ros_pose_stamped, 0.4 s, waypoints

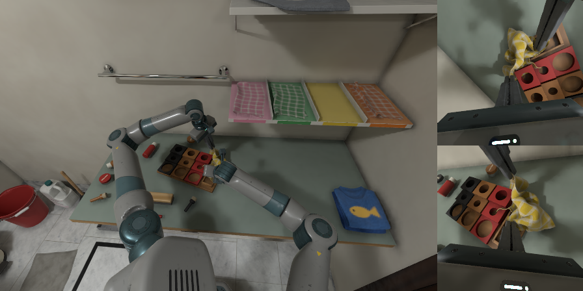R 449 413 43, 17 61 -77, 74 -60 -31, 2. L 523 507 111, 26 -2 -96, -96 -13 -26, 3. Base. Camera 107 -87 834, 44 56 -71, 77 -63 -3
right_pose: {position: {x: 0.4491, y: 0.4126, z: 0.0429}, orientation: {x: -0.870, y: -0.359, z: -0.208, w: 0.265}}
right_gripper: {position: 0.0021}
left_pose: {position: {x: 0.5234, y: 0.5069, z: 0.1106}, orientation: {x: -0.744, y: 0.655, z: -0.106, w: 0.080}}
left_gripper: {position: 0.0025}
base: {forward: 0.0000, left: 0.0000, turn_left: 0.000}

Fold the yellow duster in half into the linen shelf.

right_pose: {position: {x: 0.4782, y: 0.3757, z: 0.0551}, orientation: {x: -0.863, y: -0.360, z: -0.226, w: 0.273}}
right_gripper: {position: 0.0013}
left_pose: {position: {x: 0.5226, y: 0.5056, z: 0.1113}, orientation: {x: -0.743, y: 0.655, z: -0.106, w: 0.081}}
left_gripper: {position: 0.0010}
base: {forward: 0.0000, left: -0.0001, turn_left: 0.000}
